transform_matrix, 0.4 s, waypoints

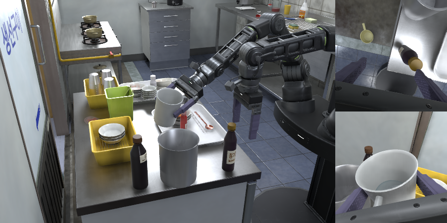R 770 -11 231, 86 31 -41, 44 -85 29, 97. L 550 199 217, 0 0 -100, 0 -100 0, 110. Camera 1056 1050 777, -23 -86 -46, -96 27 -1
right matrix: 0.258 0.438 0.861 0.770 0.424 -0.852 0.306 -0.011 0.868 0.286 -0.406 0.231; gripper: 0.097
left matrix: 1.000 0.000 0.000 0.550 0.000 -1.000 0.000 0.199 0.000 0.000 -1.000 0.217; gripper: 0.110

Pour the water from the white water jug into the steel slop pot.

right matrix: 0.138 0.503 0.853 0.797 0.556 -0.752 0.354 0.013 0.820 0.426 -0.384 0.241; gripper: 0.088
left matrix: 1.000 0.000 0.000 0.549 0.000 -1.000 0.000 0.198 0.000 0.000 -1.000 0.217
